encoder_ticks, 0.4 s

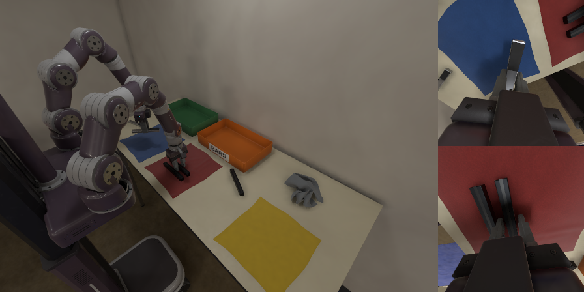R joints -29 39 41 79 -1 21 -61, 404 2 20, 0 0 -100, 100 1 0, 32. L joints 13 20 29 110 0 21 -53, 380 265 133, 0 0 -100, -63 -77 0, 21. Torso joints 806. Base. Camera 41 -716 760, 52 59 -62, 73 -68 -3
1716,2494,2514,2946,2041,2286,1355,32,2200,2272,2379,3297,2050,2292,1445,21,806,0,0,2048

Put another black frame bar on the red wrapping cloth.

1716,2495,2513,2945,2041,2288,1355,34,2200,2271,2379,3297,2050,2293,1445,12,806,0,0,2048
